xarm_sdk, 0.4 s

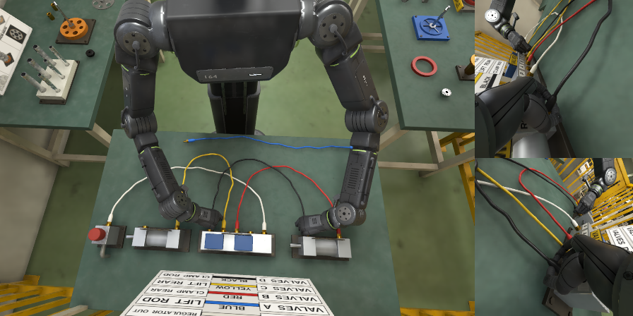R 449 -108 34, 18 -2 -98, 12 99 0, 3, tips 16 28 91, 15 49 91, 6 38 52, -8 36 47, -18 35 42. L 495 226 27, 26 -3 -96, 11 99 0, 0, tips 16 -35 91, 16 -42 91, 6 -38 52, -8 -36 47, -18 -35 42. Base. Camera 546 -10 950, -34 1 -94, 5 100 -1
right.set_servo_cartesian([449.2, -107.9, 34.5, 179.9, 10.4, 173.1])
right.set_gripper_position(36)
right.move_thumb(16.0, 27.7, 90.5)
right.move_index(15.2, 49.2, 91.2)
right.move_middle(5.6, 38.2, 52.3)
right.move_ring(-8.4, 35.9, 47.0)
right.move_little(-18.2, 35.4, 42.4)
left.set_servo_cartesian([494.9, 225.6, 27.5, 179.9, 15.2, 173.8])
left.set_gripper_position(0)
left.move_thumb(15.6, -34.5, 90.6)
left.move_index(16.3, -42.5, 91.3)
left.move_middle(5.5, -37.8, 51.9)
left.move_ring(-8.3, -36.1, 46.9)
left.move_little(-18.1, -35.1, 42.0)
base.move(0.0, 0.0, 0.0)

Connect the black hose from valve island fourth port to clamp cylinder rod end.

right.set_servo_cartesian([457.0, -108.0, 34.8, 179.6, 10.7, 173.0])
right.set_gripper_position(0)
right.move_thumb(15.4, 35.4, 86.4)
right.move_index(16.2, 42.0, 87.9)
right.move_middle(5.6, 37.8, 52.7)
right.move_ring(-8.6, 35.2, 47.0)
right.move_little(-17.8, 34.9, 42.6)
left.set_servo_cartesian([495.9, 225.4, 27.8, 179.9, 15.0, 173.8])
left.move_thumb(16.1, -43.5, 85.4)
left.move_index(17.6, -35.4, 86.5)
left.move_middle(5.5, -37.6, 52.8)
left.move_ring(-8.4, -35.9, 47.4)
left.move_little(-18.2, -35.2, 42.2)
base.move(-0.3, 0.0, 0.0)
